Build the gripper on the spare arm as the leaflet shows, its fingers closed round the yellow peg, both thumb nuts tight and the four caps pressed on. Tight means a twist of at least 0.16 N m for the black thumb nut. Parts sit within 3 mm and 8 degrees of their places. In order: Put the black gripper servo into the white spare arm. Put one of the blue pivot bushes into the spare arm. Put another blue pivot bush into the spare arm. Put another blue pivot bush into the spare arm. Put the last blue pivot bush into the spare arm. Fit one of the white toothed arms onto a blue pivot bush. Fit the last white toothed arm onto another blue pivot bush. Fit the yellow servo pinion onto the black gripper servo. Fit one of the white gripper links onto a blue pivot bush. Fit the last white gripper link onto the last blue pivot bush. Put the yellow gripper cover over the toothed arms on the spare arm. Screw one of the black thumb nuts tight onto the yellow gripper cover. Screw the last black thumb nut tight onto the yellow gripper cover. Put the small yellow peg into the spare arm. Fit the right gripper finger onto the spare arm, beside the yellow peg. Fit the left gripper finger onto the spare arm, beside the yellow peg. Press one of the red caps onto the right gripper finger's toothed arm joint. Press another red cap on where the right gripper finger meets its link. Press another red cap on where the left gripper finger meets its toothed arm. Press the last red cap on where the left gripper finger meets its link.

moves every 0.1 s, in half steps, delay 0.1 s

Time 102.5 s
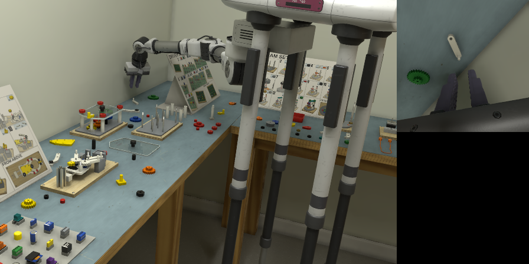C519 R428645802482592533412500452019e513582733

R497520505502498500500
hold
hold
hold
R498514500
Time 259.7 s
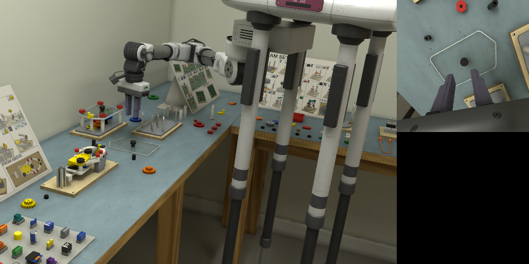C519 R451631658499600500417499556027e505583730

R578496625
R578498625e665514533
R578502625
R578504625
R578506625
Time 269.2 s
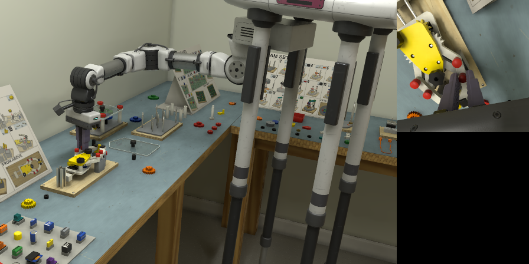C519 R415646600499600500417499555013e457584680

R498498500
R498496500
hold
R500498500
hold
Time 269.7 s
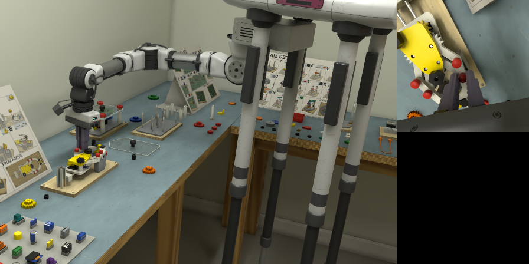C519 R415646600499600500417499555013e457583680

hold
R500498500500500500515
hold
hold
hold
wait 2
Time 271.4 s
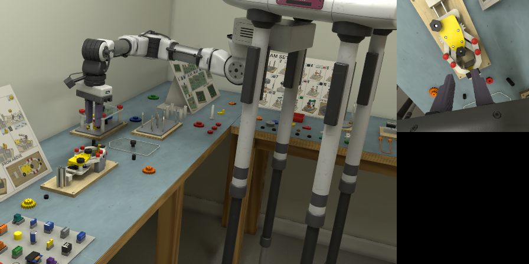C519 R426622596499600500417499555028e458572680

hold
hold
R500500500
hold
hold
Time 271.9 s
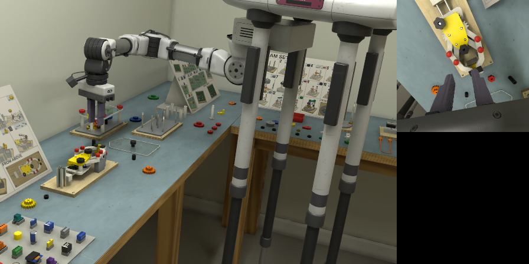C519 R426622596499600500417499555028e458572680

hold
hold
hold
hold
hold
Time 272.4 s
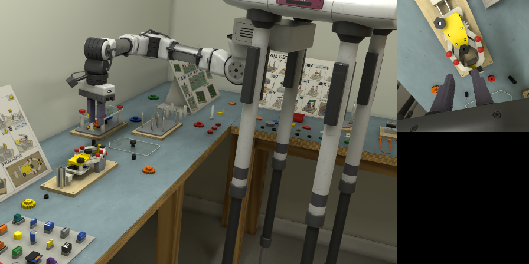C519 R426622596499600500417499555028e458572680

done
